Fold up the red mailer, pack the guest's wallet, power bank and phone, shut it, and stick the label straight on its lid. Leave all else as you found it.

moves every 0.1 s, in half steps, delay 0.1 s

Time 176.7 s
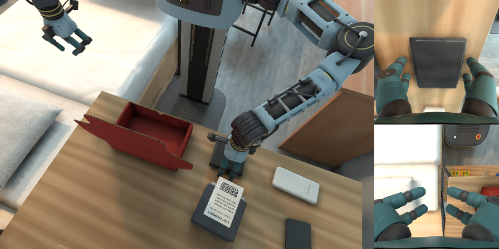C563 R412632383500600501593501464032t519475609i519524609m481524609r481476609e388590455 L541670306501600499532500595112t519564631i519435631m481436631r481564631e600589347

hold
hold
hold
Lt500487501i500513501m500511500r500489500
hold
Lt500488500i500512500m500511499r500489499
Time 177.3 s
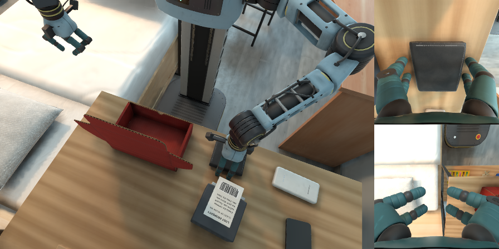C563 R412632383500600501593501464032t519475609i519524609m481524609r481476609e388590455 L539671307501600499533500594101t519558632i519441631m481441632r481559632e600589346

Lt500502499i500503499m500503499r500497499
Li500498500m500504500r500496500
Lt500494500i500508501m500507501r500492501
Lt500482501i500524501m500523501r500476501
Lt500472499i500539497m500538497r500462497
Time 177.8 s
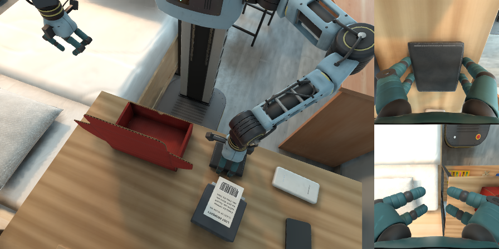C563 R412632383500600501593501464032t519475609i519524609m481524609r481476609e388590455 L540671307501600499533500594089t519552631i519447631m481448631r481552631e600589346

Li500539497m500539497r500461497
Lt500481500i500531498m500531498r500469498
Lt500487501i500522500m500522500r500478500
Lt500492501i500515501m500515501r500485501
Lt500495501i500510501m500510501r500490501
Lt500496501i500508501m500508501r500492501
Lt500494501i500511501m500511501r500489501
Lt500490501i500517501m500517501r500483501
Lt500486500i500522500m500522500r500478500
Lt500485501i500524500m500524500r500476500
L502498502
L502492502t500487501i500522500m500522500r500478500
L502482502t500488500i500520500m500520500r500480500
L502460502e504482503
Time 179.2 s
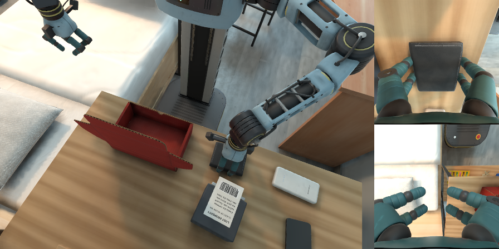C563 R412632383500600501593501464032t519475609i519524609m481524609r481476609e388590455 L540670307501600499533500594083t519549632i519450632m481450632r481550632e600589347

L501438504e507472506
L497412504500502500500t500489500i500519500m500519500r500481500
L489396506502508500500t500490500i500517500m500517500r500483500
L461400510502526498500t500491501i500516501m500516501r500484501
L433418517502546498500i500515501m500514501r500486501
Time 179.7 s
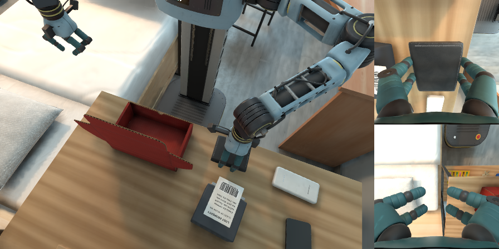C563 R412632383500600501593501464032t519475609i519524609m481524609r481476609e388591455 L539656307500600499535501594083t519550631i519450632m481450632r481550632e602584348

L410446523500562498500t500492501i500513501m500513501r500487501
L399466526500570500500i500514501m500514501r500486501
L398482528500572500500t500490501i500517501m500517501r500483501e428486473
L400488529500572502500t500489500i500519500m500518500r500482500
R502498502 L402494529500572502500t500488501m500519500r500481500
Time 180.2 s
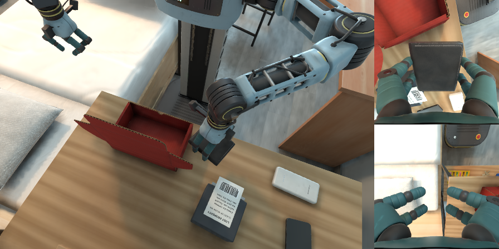C563 R412632383500600501593501464032t519475609i519524609m481524609r481476609e388591455 L521646311501600499572500570084t519550631i519450632m481450632r481550632e591580343

L402496529500574502500
L400496529500574500500t500489501i500518501m500517501r500482501
L401496527500572500500
L399496526500572502500t500490501i500517501r500483501e408504492
L401498527502572502500e407502497
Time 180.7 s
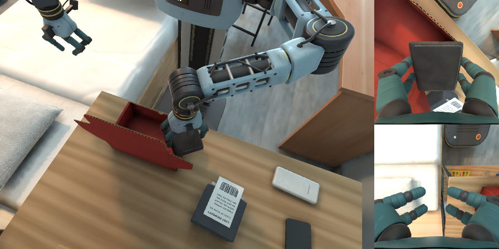C563 R412632383500600501593501464032t519475609i519524609m481524609r481476609e388591455 L501646317501600499597499525084t519550631i519450632m481450632r481550632e575580339

L400498529500574502500
L404498530500572502500t500488500i500520500m500519500r500480500
L413498527500564502500t500487501i500521500m500521500r500479500
L428500522500554502500
L452500515500536502500m500520500r500480500
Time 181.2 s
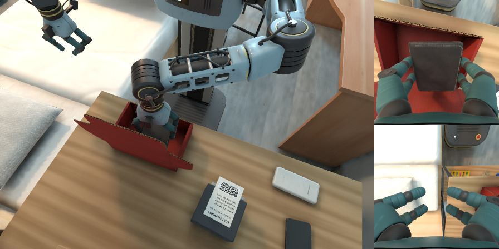C563 R411632383500600501593501464032t519475609i519524609m481524609r481476609e388591455 L482646322501600500597500477083t519549631i519450632m481450632r481550632e556581340

Li500520500
hold
hold
L502498502
hold
L502514502
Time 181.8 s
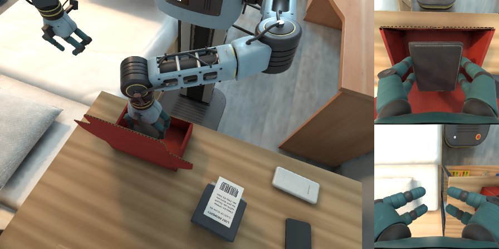C563 R412632383500600501593501464032t519475609i519524609m481524609r481476609e388591455 L477646323500600500594500465083t519549632i519450632m481450632r481550632e550582341

L502542502
L502574502e490530500
L502598500
L502600500
L504588501498500502500
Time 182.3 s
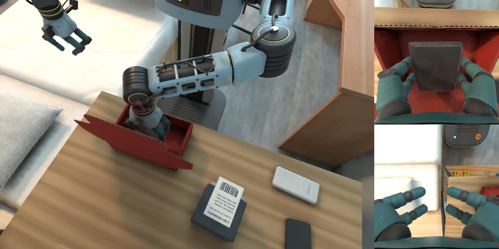C563 R411632383500600501593501464032t519475609i519524609m481524609r481476609e388591455 L477656323500600500594500465083t519549632i519450632m481450632r481550632e549586341

L504566503
L505544503
L504526503
hold
hold
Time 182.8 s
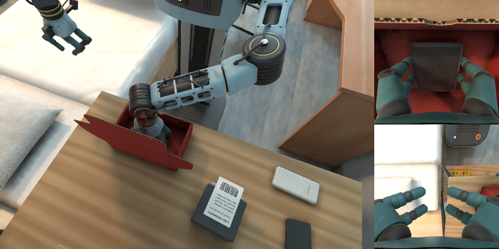C563 R411632383500600501593501464032t519475609i519524609m481524609r481476609e388590455 L477669323500600499594500465083t519549632i519450632m481450632r481550632e548593341

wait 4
L504500501
hold
L504498501
L504498501
hold
hold
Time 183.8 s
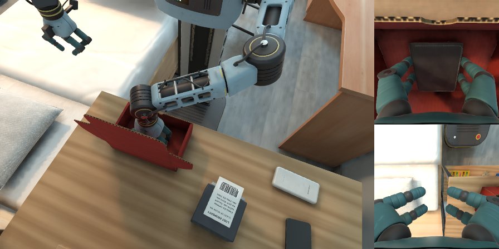C563 R411632383500600501593501464032t519475609i519524609m481524609r481476609e388590455 L477670323499600499594500465083t519549632i519450632m481450632r481550632e548593341

Lt500490500i500516500m500515500r500485500
Lt500497500i500505500m500505500r500495500
Lt500501500i500499500m500499500r500501500
Lt500503500i500497500m500497500r500503500
Lt500505501i500496501m500496501r500505501
Lt500507500i500494500m500494500r500506500
Lm500494500
Li500497499m500497499
L502498500
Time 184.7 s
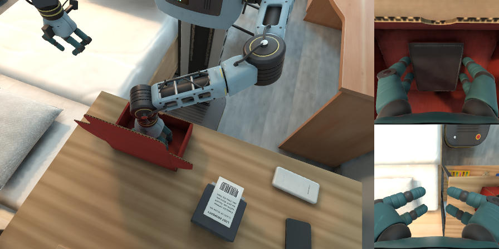C563 R411632383500600501593501464032t519475609i519524609m481524609r481476609e388590455 L477670323500600499594500465099t519558632i519443632m481443632r481557632e548593341

L502484500
L504466503
L504436503
L504410503e507456497
L502386500e506444499
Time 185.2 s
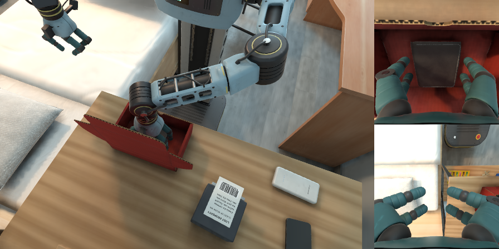C563 R411632383500600501593500464032t519475609i519524609m481524609r481476609e388590455 L477665323499600499594500465101t519559631i519442631m481442631r481558632e549591340

L509376498500496498500e510438502
L540388486500486498500e539446498
L579412475502472500500e571458492
L611450465502462500500e600470492
L630484461502454500500
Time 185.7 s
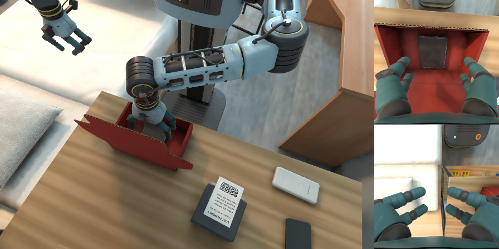C563 R411632383500600501593500464032t519475609i519524609m481524609r481476609e388590455 L482644321500600499596500471101t519559631i519442631m481442631r481558632e555580340

L637506460500452498500
L639514459500450498500
L641516457500450498500
L643514458502448498500e608506522
L641516461502448498500
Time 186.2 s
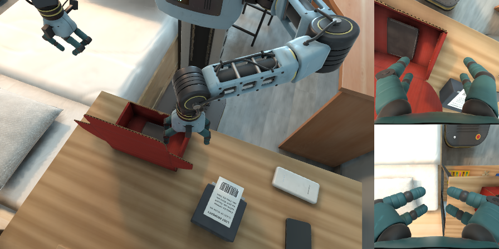C563 R412632383500600501593500464032t519475609i519524609m481524609r481476609e388590455 L508643313499600499600501504101t519559631i519442631m481442631r481558632e579579340

L638516465500450498500
L635516466500450498500
L638518465500450498500
L639518461500450500500
L639516457500450500500e567512540
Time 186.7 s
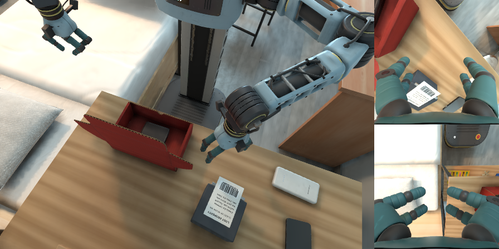C563 R412632383500600501593500464032t519475609i519524609m481524609r481476609e388591455 L535646305500600499592500538101t519559631i519442631m481442631r481558632e599582346

L639516457500450498500e558510538
L639518457500450498500e548510534
L637520458500450498500e541514531
L637522458500450498500e533512527
L635520458498450498500
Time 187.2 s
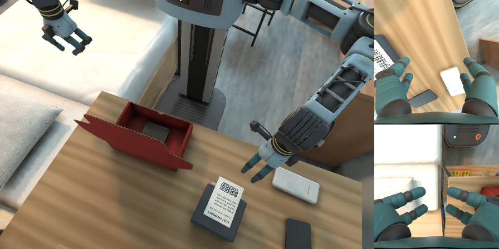C563 R412632383500600501593501464032t519475609i519524609m481524609r481476609e388590455 L563650296500600500574500568101t519559631i519442631m481442631r481558632e611584354

L631518459498450498500
L618514461498456498500
L599510465498462500500
L566506477498476500500
hold
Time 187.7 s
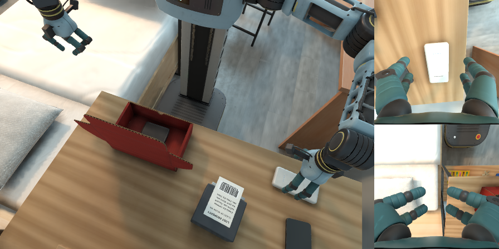C563 R412632383500600501593501464032t519475609i519524609m481524609r481476609e388590455 L588654287500600500548500588101t519559631i519442631m481442631r481558632e615587358

hold
hold
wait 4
L498498502
hold
L497498504
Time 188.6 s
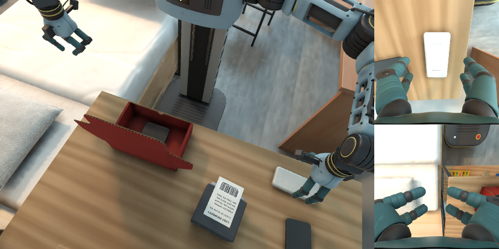C563 R412632383500600501593501464032t519475609i519524609m481524609r481476609e388590455 L592654286500600499543500590101t519559631i519442631m481442631r481558632e615587358

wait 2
L500498502
hold
L502516500t500496500i500505500m500505500r500497499
L504548501500498500500
L506570499t500496500i500505500m500505500r500496500
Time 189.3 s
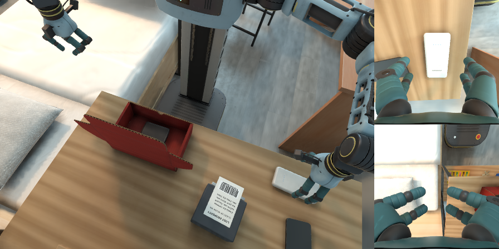C563 R412632383500600501593501464032t519475609i519524609m481524609r481476609e388590455 L591654286500600499543500590099t519558631i519442631m481443631r481558632e615587358

L506572499t500500499i500501500m500501500r500499500
L506562499t500494500i500510501m500509501r500490501
L504550499t500498500i500502500m500501500r500497500
L502536500t500494501i500510501m500509501r500491501e490504490
L502522502t500501500i500497500m500497500r500502500
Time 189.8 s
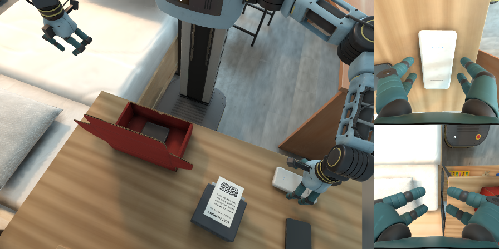C563 R412632383500600501593501464032t519475609i519524609m481524609r481476609e388590455 L593668285500600500542500591084t519551631i519451632m481451632r481550632e613591356

hold
Li500495499m500496499r500504499
Lm500498499
L500498502
Lt500494500i500505500m500505500r500495500
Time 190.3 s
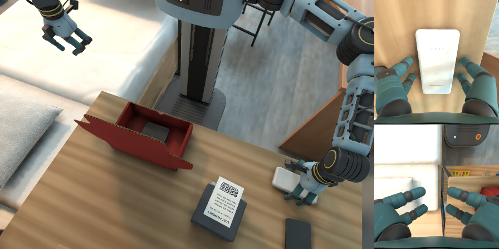C563 R412632383500600501593501464032t519475609i519524609m481524609r481476609e388590455 L593671285500600500542500591088t519552631i519448631m481448631r481552631e612591355

Lt500488500i500512500m500512500r500488500
Li500512500m500512500r500488500
Lt500499500i500501500m500501500r500499500
Lt500494500i500511500m500510500r500490500
Lt500482498i500526496m500526496r500474496
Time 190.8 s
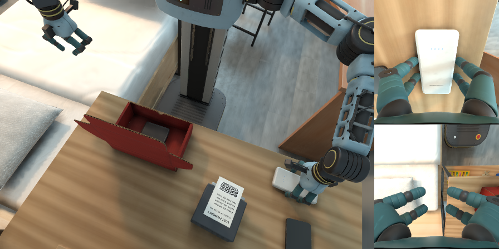C563 R412632383500600501593501464032t519475609i519524609m481524609r481476609e388590455 L593670285500600499542500591070t519543631i519457631m481457631r481543631e612591355

Lt500472495i500540490m500540490r500459490
hold
Lt500480497i500532493m500531493r500468493
Lt500484498i500526495m500526495r500474495
Lt500487499i500522497m500521497r500479497
Lt500489499i500519498m500518498r500482498
Lt500490499i500517498m500517498r500483498
Li500516498m500516498r500484498
Lt500490499
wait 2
L500490502
L500478502
L500456502
L498432502500500498500
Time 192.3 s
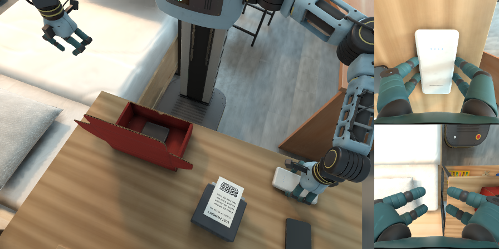C563 R412632383500600501593501464032t519475609i519524609m481524609r481476609e388590455 L593670285500600499542500591063t519539631i519460631m481461631r481540631e612591355

L491402504
L478382510
L447390520
L415414528500498500500
L387446536e484480487
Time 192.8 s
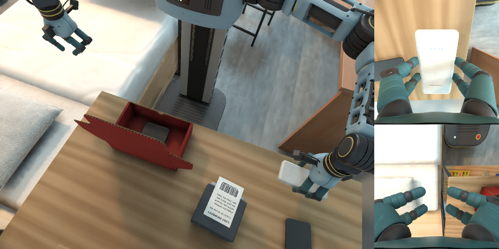C563 R412632383500600501593501464032t519475609i519524609m481524609r481476609e388590455 L589652286501600499542500591063t519539631i519460631m481461631r481540631e615586358

L369472541502498500500e474482478
L362488546502498500500e467484473
L362494547e461486470
L364498548502496502500e456488467
L366498546e450486465
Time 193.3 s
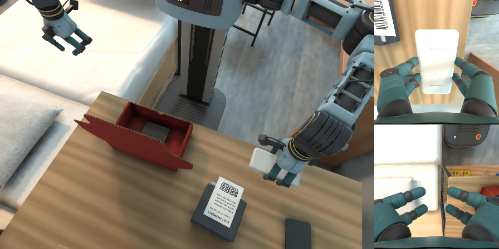C563 R412632383500600501593501464032t519475609i519524609m481524609r481476609e388591455 L565646293501600500541500591063t519539631i519460631m481461631r481540631e611583354

L366500548
L363502550500498500500
L365500552500498500500
L367500551
L369498551500498502500e415492464
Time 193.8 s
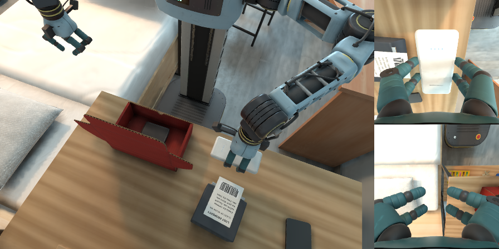C563 R412632383500600501593501464032t519475609i519524609m481524609r481476609e388591455 L538646302502600500539500592063t519539631i519460631m481461631r481540631e599581347

L368498549500496502500e407492467
L364496548e400492471
L362494547e393496476
L362494547500498502500e385494483
L361494549500498502500e382496490
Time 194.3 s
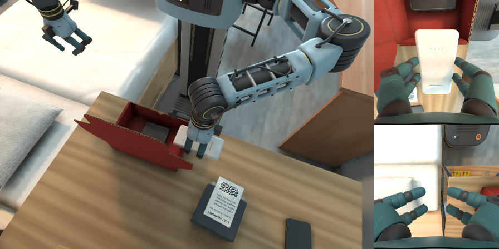C563 R412632383500600501593501464032t519475609i519524609m481524609r481476609e388590455 L510646311502600500537500593063t519539631i519460631m481461631r481540631e580579340

L361496549500496502500e378502498
L366496548e378506506
L381498545e389508512
L401498537500498502500e407510516
L436498526e436504514
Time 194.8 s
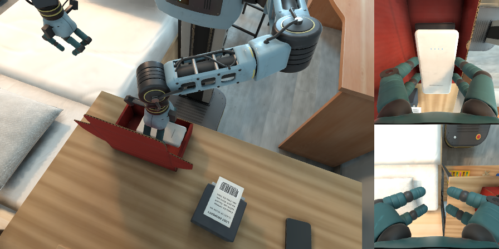C563 R411632383500600501593501464032t519475609i519524609m481524609r481476609e388590455 L483645320502600500535499594063t519539631i519460631m481461631r481540631e556579340

L467496514
hold
hold
hold
hold
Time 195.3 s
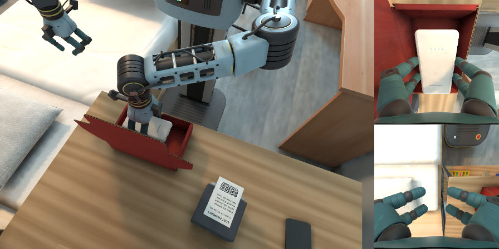C563 R412632383500600501593501464032t519475609i519524609m481524609r481476609e388591455 L474645323501600500535500594063t519539631i519460631m481461631r481540631e549580341

hold
hold
L506498501
hold
hold
hold
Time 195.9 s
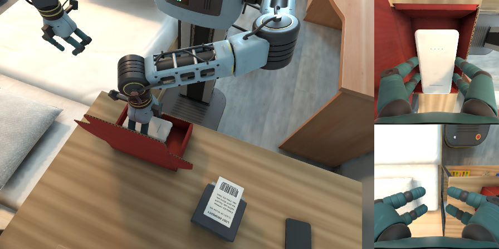C563 R411632383500600501593501464032t519475609i519524609m481524609r481476609e388591455 L475645323501600500535500594063t519539631i519460631m481461631r481540631e549580341

hold
L504526501
L506554501
L506578501
L506584501
L506576501500500502500
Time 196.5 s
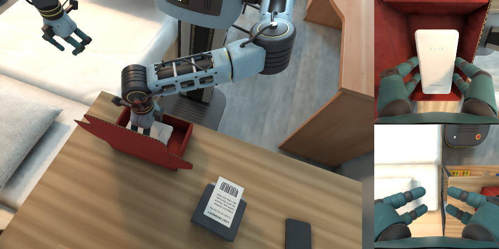C563 R411632383500600501593501464032t519475609i519524609m481524609r481476609e388591455 L475654323501600500535499594063t519539631i519460631m481461631r481540631e549583341

L506562501
L504542501
L504526501
L504514501
hold
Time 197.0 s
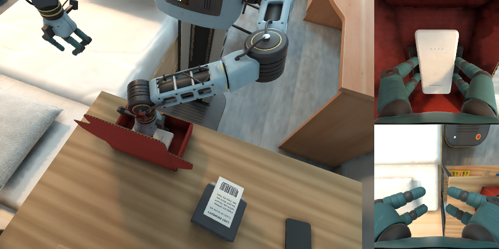C563 R411632383500600501593501464032t519475609i519524609m481524609r481476609e388591455 L475665323501600500535500594063t519539631i519460631m481461631r481540631e548590341

hold
L502500500
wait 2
Lt500495500i500509500m500508500r500492500
Lt500499500i500499500m500499500r500499500
Lt500502500i500498500m500498500r500502500
Lt500504500i500496500m500496500r500504500
Lt500507500i500494500m500494500r500506500
Lr500506500
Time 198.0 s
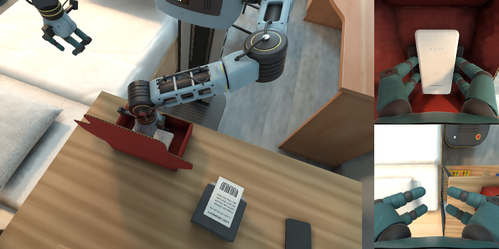C563 R411632383500600501593501464032t519475609i519524609m481524609r481476609e388591455 L475665323501600500535500594069t519543631i519458631m481458631r481543631e548590341

Lt500503500i500497500m500497500r500503500
hold
L504492501
L504478501
L504456501e506476499
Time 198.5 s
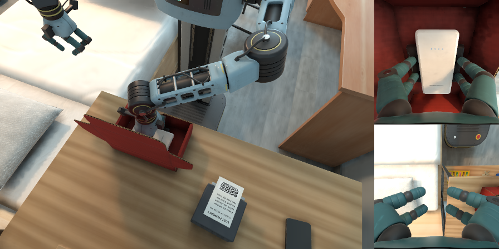C563 R411632383500600501593501464032t519475609i519524609m481524609r481476609e388591455 L475665323501600500535500594077t519547631i519454631m481454631r481546631e548590341

L505430503e508460500
L507406504500502500500e510450500
L514390503500506500500e514444501
L535392501500518500500e537450497
L569410502500538500500e569458494
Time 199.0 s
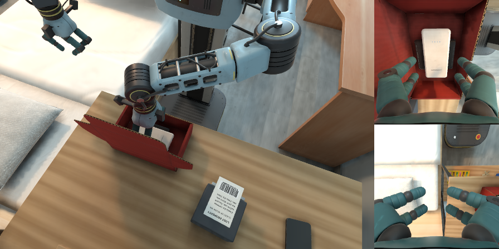C563 R411632383500600501593500464032t519475609i519524609m481524609r481476609e388590455 L477649323500600499537501593077t519547631i519454631m481454631r481546631e551582340

L602436502500554498500e597468493
L621458506500566498500
L629474508502570498500
L629484510502572498500
L629488510502574498500
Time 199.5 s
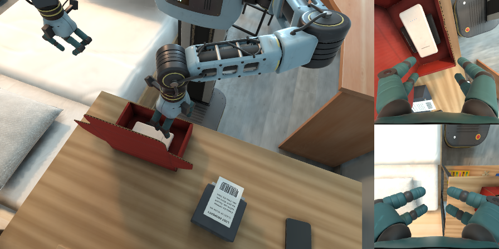C563 R412632383500600501593500464032t519475609i519524609m481524609r481476609e388591455 L497638324500600499569501572077t519547631i519454631m481454631r481546631e570576340

L633488509500574498500
L635488509500574498500e619508536
L635490509500574498500e614512543
L633490511503574496500e612510553
L631490508503574496500
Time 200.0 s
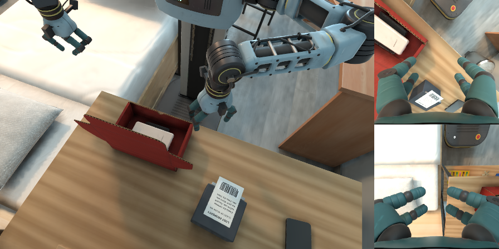C563 R412632383500600501593500464032t519475609i519524609m481524609r481476609e388590455 L524636325499600498596501529077t519547631i519454631m481454631r481546631e595577345

L633490509503574496500
L633490511500574498500
L626490511500570498500
L610494510500562498500
L582496507500546498500
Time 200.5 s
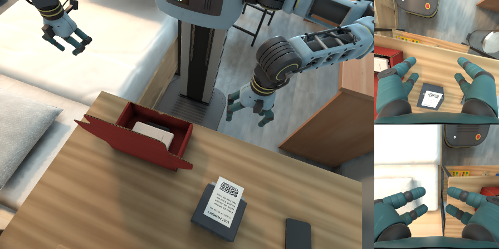C563 R412632383500600501593500464032t519475609i519524609m481524609r481476609e388591455 L550634327499600499598501479077t519547631i519454631m481454631r481546631e616582360

L550498504
hold
hold
L504500503500502498500
hold
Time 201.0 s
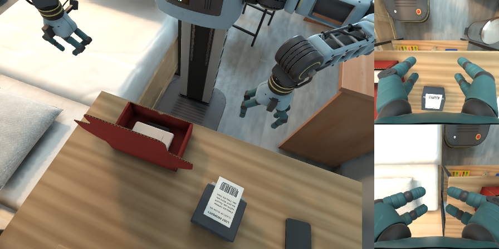C563 R412632383500600501593501464032t519475609i519524609m481524609r481476609e388591455 L558633327499600499593501464077t519547631i519454631m481454631r481546631e622585367

hold
B500501499
B500508494
B500520485
B499533475
B499544466
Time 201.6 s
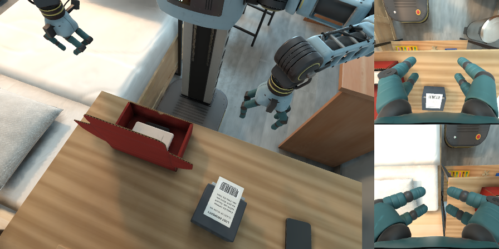C563 R413633385500600501593500462032t519475609i519524609m481524609r481476609e392591456 L558633325500600499592500461077t519547631i519454631m481454631r481546631e624585363

B500553460
B501557456
B501557456
B500553459
B500545465
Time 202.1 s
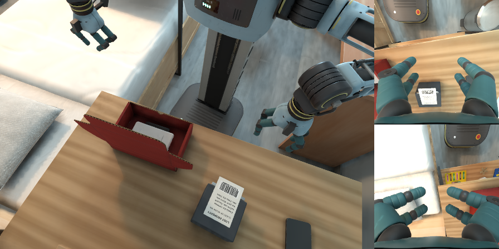C563 R433632389500600501586501449032t519475609i519524609m481524609r481476609e421591464 L567633309499600500585500448077t519547631i519454631m481454631r481546631e637585336

B500534473
B500522483
hold
hold
hold
